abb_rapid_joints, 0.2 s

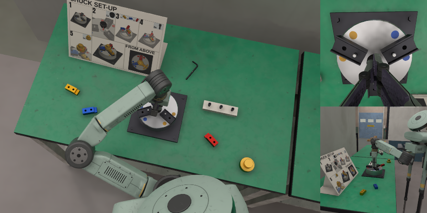R joints -62 105 66 120 64 102 138, 596 -13 939, 0 0 -100, 39 92 0, 0. Torso joints 568. Base. Camera 124 72 2256, 34 -7 -94, -16 -99 1
MoveAbsJ [-61.9,105.0,65.8,120.3,64.5,102.1,138.4], vmax, fine, tool0;
g_MoveTo 0.0;
Set_torso [567.9];
Set_base [0.0,0.0,0.0];

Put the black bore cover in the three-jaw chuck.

MoveAbsJ [-61.8,105.9,64.5,119.2,63.2,103.1,138.4], vmax, fine, tool0;
Set_base [-0.2,0.0,0.0];
